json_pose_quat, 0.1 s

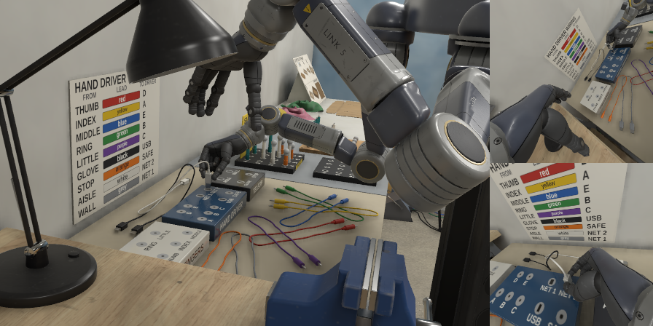R 465 -332 79, 30 67 -68, 91 -42 -2, 4, tips 15 34 124, 16 61 125, 6 44 65, -10 43 58, -22 41 52. L 480 168 338, 5 2 -100, -59 81 -2, 96, tips 15 12 123, 21 -106 124, 4 -106 125, -13 -107 122, -28 -104 102. Base. Camera 578 980 500, -15 -95 -28, -99 14 6
{"right": {"position": [0.465, -0.332, 0.079], "rotation": [0.225, -0.774, -0.490, -0.334], "gripper": 0.004, "thumb": [0.015, 0.034, 0.124], "index": [0.016, 0.061, 0.125], "middle": [0.006, 0.044, 0.065], "ring": [-0.010, 0.043, 0.058], "little": [-0.022, 0.041, 0.052]}, "left": {"position": [0.480, 0.168, 0.338], "rotation": [0.027, -0.310, 0.950, 0.000], "gripper": 0.096, "thumb": [0.015, 0.012, 0.123], "index": [0.021, -0.106, 0.124], "middle": [0.004, -0.106, 0.125], "ring": [-0.013, -0.107, 0.122], "little": [-0.028, -0.104, 0.102]}, "base": [0.000, 0.000, 0.000]}

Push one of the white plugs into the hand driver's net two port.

{"right": {"position": [0.465, -0.332, 0.074], "rotation": [0.225, -0.773, -0.490, -0.333], "gripper": 0.000, "thumb": [0.016, 0.040, 0.122], "index": [0.017, 0.055, 0.123], "ring": [-0.010, 0.043, 0.057], "little": [-0.021, 0.041, 0.052]}, "left": {"position": [0.480, 0.167, 0.338]}}
